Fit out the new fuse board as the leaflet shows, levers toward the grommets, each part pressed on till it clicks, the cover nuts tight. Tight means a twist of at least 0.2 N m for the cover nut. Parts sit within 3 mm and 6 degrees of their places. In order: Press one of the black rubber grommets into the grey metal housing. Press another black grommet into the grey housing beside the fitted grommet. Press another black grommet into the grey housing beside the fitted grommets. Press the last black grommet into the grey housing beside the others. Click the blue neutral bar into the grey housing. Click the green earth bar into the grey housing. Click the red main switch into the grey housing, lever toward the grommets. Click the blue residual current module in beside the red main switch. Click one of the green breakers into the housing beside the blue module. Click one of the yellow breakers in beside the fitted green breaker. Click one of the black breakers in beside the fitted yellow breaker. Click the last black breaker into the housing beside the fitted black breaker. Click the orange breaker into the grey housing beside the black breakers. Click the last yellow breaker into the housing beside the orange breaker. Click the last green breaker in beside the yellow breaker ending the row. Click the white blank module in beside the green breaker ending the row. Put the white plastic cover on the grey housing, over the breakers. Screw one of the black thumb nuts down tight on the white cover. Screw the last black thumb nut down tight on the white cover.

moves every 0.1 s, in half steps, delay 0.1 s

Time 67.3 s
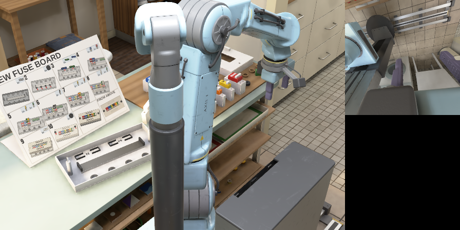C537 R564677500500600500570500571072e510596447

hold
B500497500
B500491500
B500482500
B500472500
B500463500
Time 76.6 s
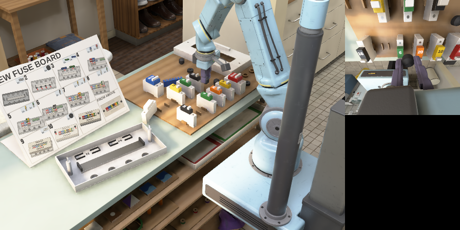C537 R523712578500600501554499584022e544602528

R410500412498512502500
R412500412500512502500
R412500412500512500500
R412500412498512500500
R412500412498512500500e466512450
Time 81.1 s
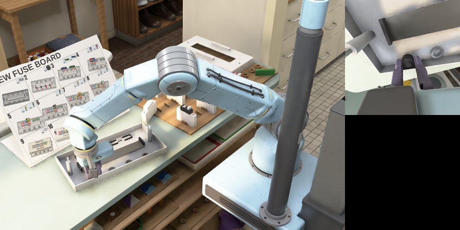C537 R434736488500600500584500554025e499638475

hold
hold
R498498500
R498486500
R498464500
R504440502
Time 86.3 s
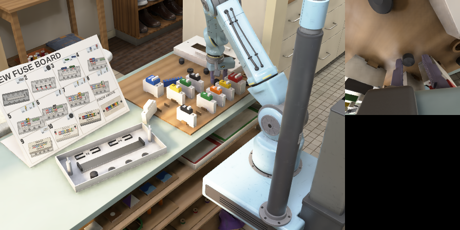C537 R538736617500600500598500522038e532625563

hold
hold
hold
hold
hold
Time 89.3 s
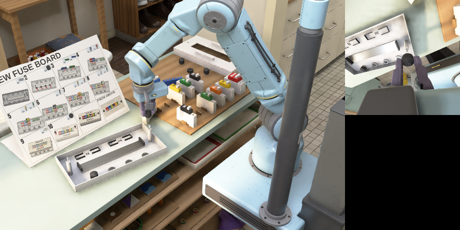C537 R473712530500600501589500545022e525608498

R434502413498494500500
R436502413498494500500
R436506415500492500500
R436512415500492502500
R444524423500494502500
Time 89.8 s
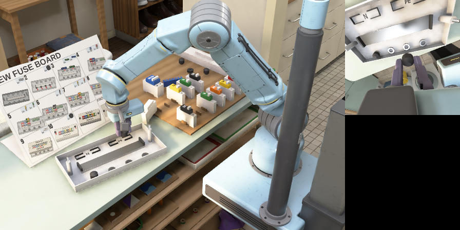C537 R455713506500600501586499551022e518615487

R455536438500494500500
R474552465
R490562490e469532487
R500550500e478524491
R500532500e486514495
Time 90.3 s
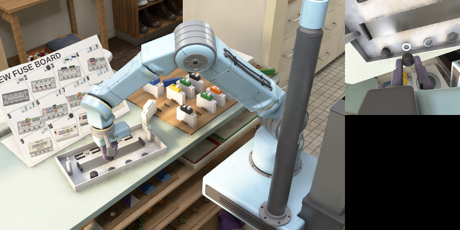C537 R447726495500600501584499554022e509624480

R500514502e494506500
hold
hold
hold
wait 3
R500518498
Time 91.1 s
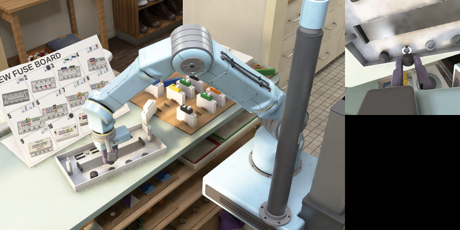C537 R447728496500600501584500554022e507626479

R502536498498500500500
R502536498
R500524500
R500518500
R500518500
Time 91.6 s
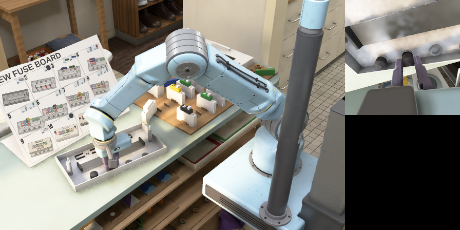C537 R447735495500600500584500554022e504629479

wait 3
R500502500
R500498500
hold
R500496500
hold
hold
R500496500500500500514
R500496500500500500511
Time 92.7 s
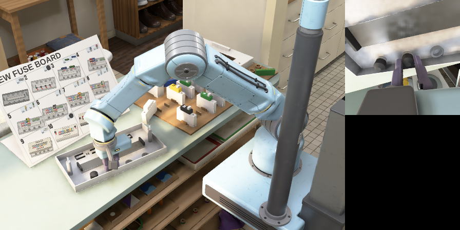C537 R447736495500600500584500554022e504630479

hold
R502500500
R500500500
R498500498
R498488498
R500464498
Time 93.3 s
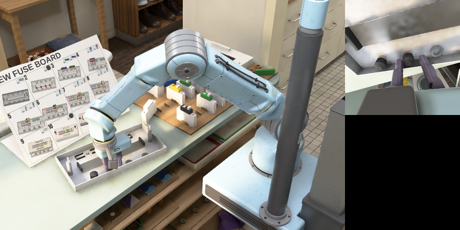C537 R447736495500600500584500554033e504630479

R502438504
R506418510
R517422531500504500505
R533442562500510500500
R546470586500512500500
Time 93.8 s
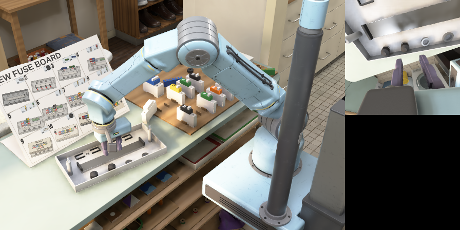C537 R448719498500600500585500553034e512621482

R552486593500514500500
R554492595500514500500e518478539
R554496595500514500500
R554500595500514498500
R554500597500514498500
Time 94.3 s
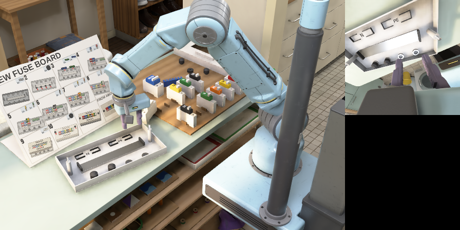C537 R462715522499600500591501542038e518614493

R554500595500514500500
R554500595500514500500
R554500595500512500500
R552500593500512500500
R556500595502514500500e502502544
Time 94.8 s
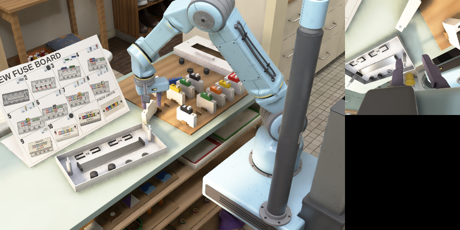C537 R475715546500600499595501531038e521611507

R554500597502514498500
R554500595500514498500
R554500595500514500500
R556500595500514500500
R554500595500514500500
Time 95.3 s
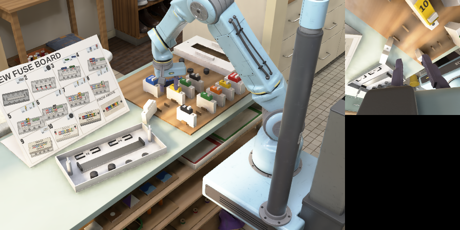C537 R491715574500600500598500517038e522612520

R554500595500514500500
R554500593502514500500
R554502593500514500500e499522558
R554500595500514500500
R554502595500514500500
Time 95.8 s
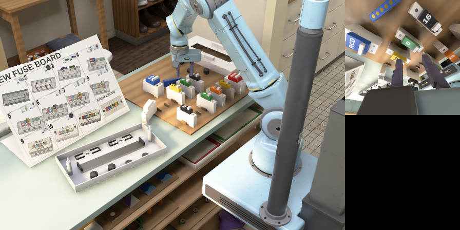C537 R504715597500600500600500506038e522616537

R554502593500514500500
R552504593500512500500
R552506591502512500500
R552514589502514500500
R548526582500512500500
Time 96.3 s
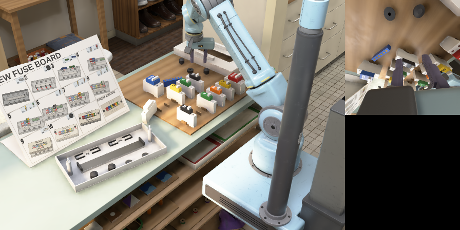C537 R520716625500600500600500492038e525625556

R537536564500510500500
R522544537
R509536516
R504518506
hold
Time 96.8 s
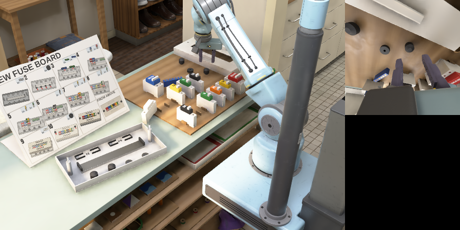C537 R528725640500600499599500484038e527635569

R500500500500502500500
R498500500
hold
hold
hold
R502524500e492512506
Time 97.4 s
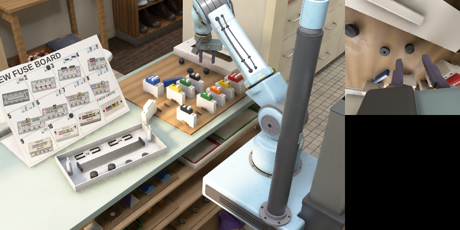C537 R528725640500600500599500484038e527635570

R506548498e489522512
R506554498500498500500e493524514
R508540498
R506522500
hold
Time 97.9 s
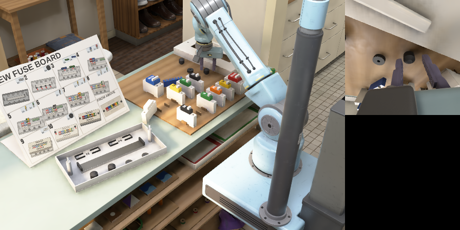C537 R529735640500600500599500485038e526640572

hold
R500498498502500500462
hold
R500500500
hold
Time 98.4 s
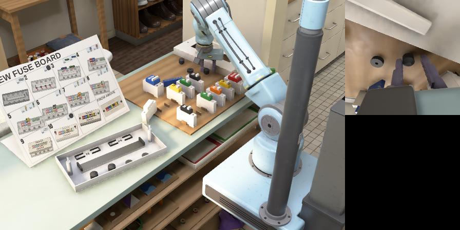C537 R530735639500600501599500485031e526640572

hold
hold
hold
hold
R500472500
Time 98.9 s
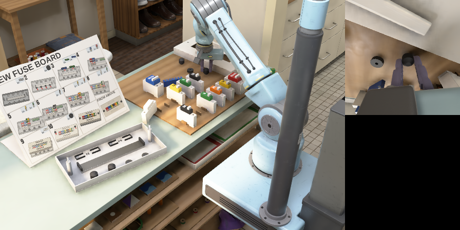C537 R530736640500600501599500485022e526640572

R498442500
R496416494
R491406486498498500500
R476420455498492500500
R461444426500488500500
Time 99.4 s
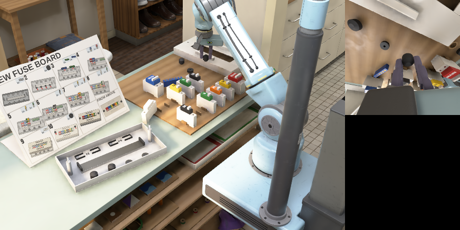C537 R528717637500600500599500486022e528631566

R450468410500486500500
R448484403500486500500e484458421
R449494401500486500500e486464423
R447498399500484498500
R449500401498484498500
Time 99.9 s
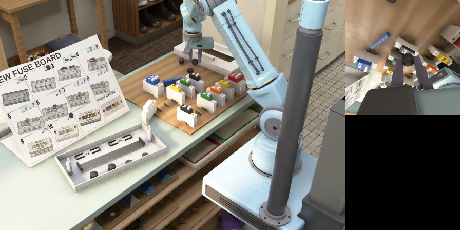C537 R515711612500600501600500499022e526618546

R449500401498486500500
R449500399500486500500
R449498401500484500500
R448500403500484500500
R448500403500486500500
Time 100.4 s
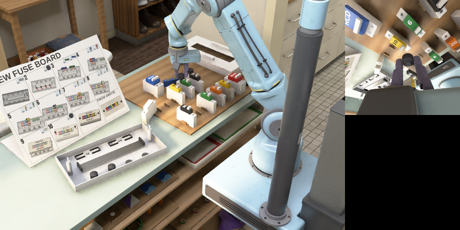C537 R501711585500600501599500514022e526611527

R447500399498486500500
R449500401498484500500
R449500399500484500500e499492444
R449498401500486500500e499496446
R449500401500486500500e498498452
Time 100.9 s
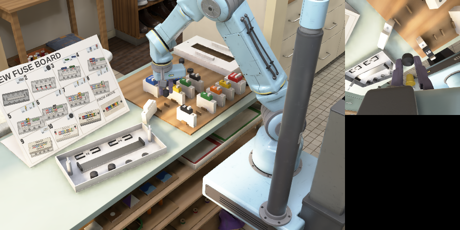C537 R488711558500600501596500527022e527607512

R449500399498484500500e498500454
R449500399498484500500
R449500401500484500500
R448500403500484500500
R451502402500486500500
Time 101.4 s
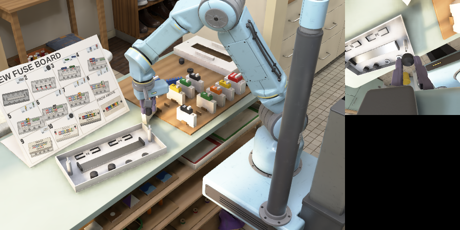C537 R474711531500600500591499541022e527608499

R449508401500486502500
R450516404500486502500
R458530418498486500500
R467546434498490500500
R482560463
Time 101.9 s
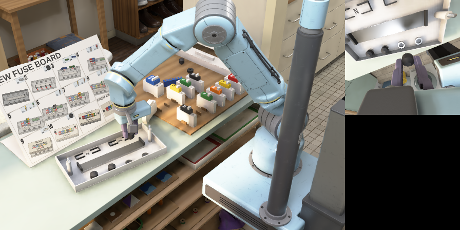C537 R461715506500600500585500552022e521612488

R495566488500498500500e461532484
R500552502
R500534502
R500514500
hold
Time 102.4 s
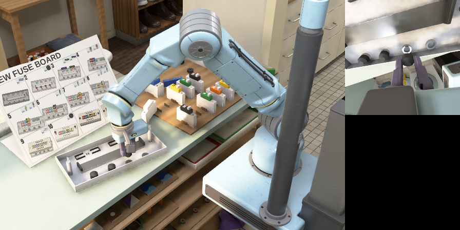C537 R460729503500600500584500554022e513619485

hold
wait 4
R502518502
R502536502
R500536502
R500524500
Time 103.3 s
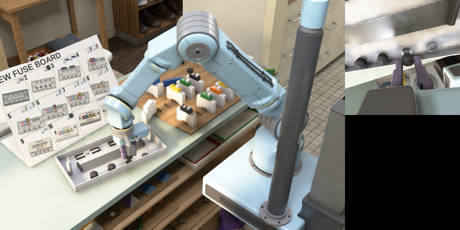C537 R460732503500600500585500553022e510621485

R500518500
R500518500
R500512502
hold
hold
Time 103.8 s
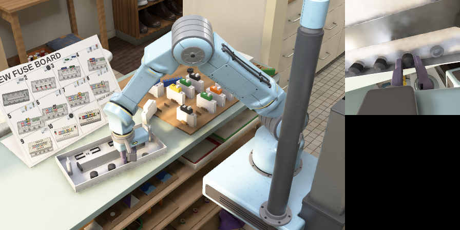C537 R460736503500600500584500553022e508623485

R500504502500500500500
R500498500
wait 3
R500498502500500500515
R500498502500500500511
hold
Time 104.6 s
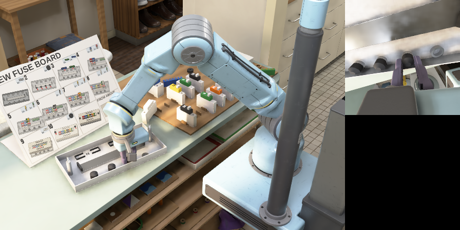C537 R460736503500600500584500554024e508623485

R502498500
hold
R500498500
R498486500
R498462500
R502436506500498500500
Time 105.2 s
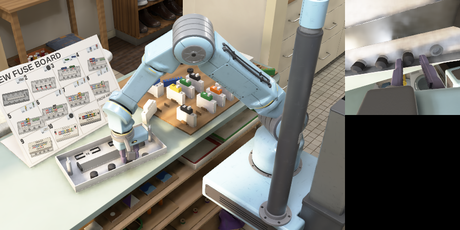C537 R459734503500600500584500553033e509623485

R507422516500496500500
R514428543500492500505
R524452575500484500500
R529478599500480500500
R533490608500480500500
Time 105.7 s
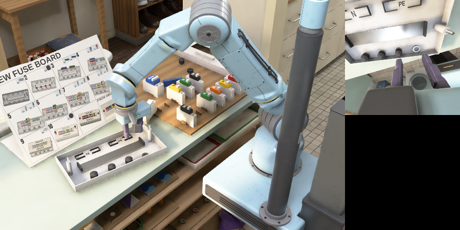C537 R463718515499600500579500561038e519613491

R533496606500480500500
R533500604500480500500
R535500608500478500500e503500556
R535500608502478500500
R533500606502480500500
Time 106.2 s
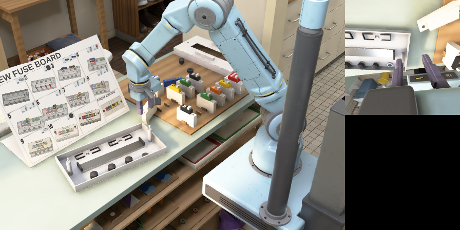C537 R472717544499600500566501575038e521611508

R533500604500480500500
R535500608500478500500
R535500606500478500500
R535500604500480500500
R533500606500480500500
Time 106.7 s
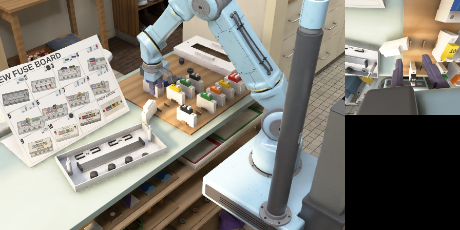C537 R481717573500600500549500587038e522613526

R533500606500480500500
R533502604502480500500
R535502604502480500500
R535502606500480500500e507528564
R533500604500480500500
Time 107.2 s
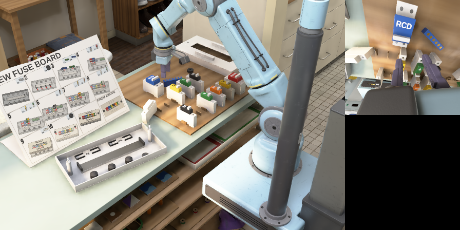C537 R490717602500600500531500595038e525618545

R533500606500478500500
R535500606500478500500
R535502606502480502500
R533502604502480502500
R535504604500480500500
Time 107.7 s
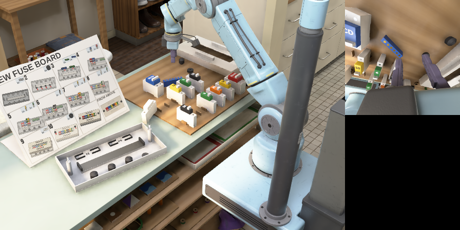C537 R499717630500600500512500599038e529628563

R533512600500480500500
R532520596500480500500
R524528577500484502500
R518538551502490502500
R509532524502496500500
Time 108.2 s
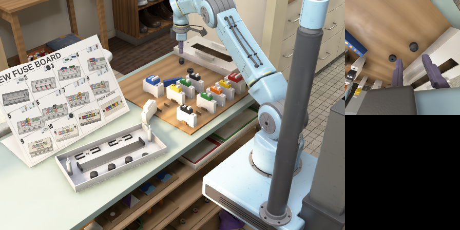C537 R507722655500600499494501600038e535645582

R502516510
hold
hold
hold
hold
hold
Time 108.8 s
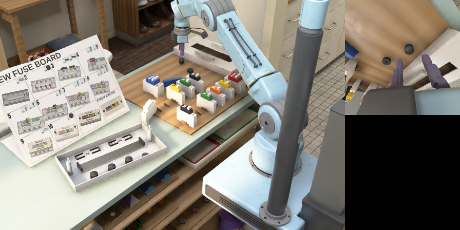C537 R508725657500600500493500600038e535649585

hold
hold
R498500498
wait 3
R502524502
R502548504
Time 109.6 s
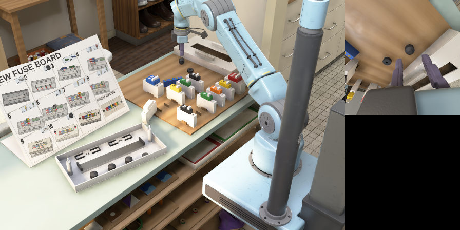C537 R507725657500600500493500600038e535649585

R500552506
R500540506
R500522504
hold
hold
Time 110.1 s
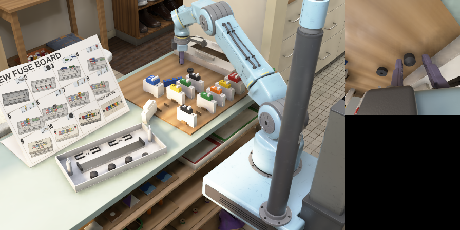C537 R508736658500600500493500600038e534655588

R500498500500498500462
hold
R500500500500500500500
hold
hold
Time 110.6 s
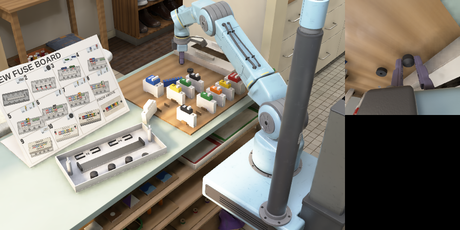C537 R507736658500600500493500600023e534655588

hold
hold
hold
R500474502
R500444500
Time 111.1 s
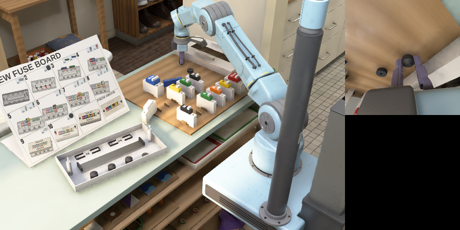C537 R507735658500600500493500600022e534655588

R498418492500502500500e499460478
R495412478500504500500e496448468
R484428447500510500500
R480450417500518500500
R475474403498520500500
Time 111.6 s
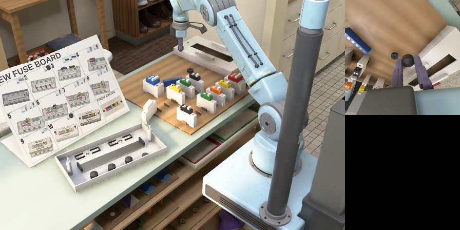C537 R506715650499600500499500600022e534642580

R473488399498522498500
R473496397500522498500
R473498395500522500500
R475498395500522500500
R473498397498522498500
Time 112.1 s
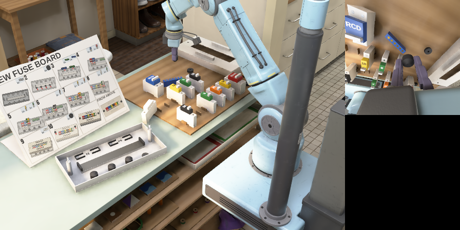C537 R499713622499600500520500598022e530624560

R473498397498522498500
R473500397500522500500
R473500395500520500500
R475500397500520500500e491474430
R475500397500522500500
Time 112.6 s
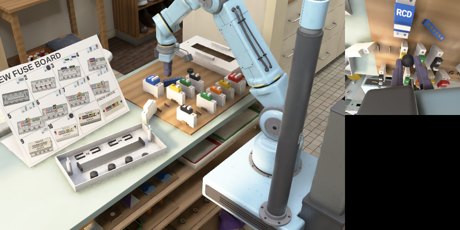C537 R492713593500600500539500592022e528614541

R473498395500522500500
R473498397498522498500
R473500397498522498500
R473500395500522500500
R475500395500522500500
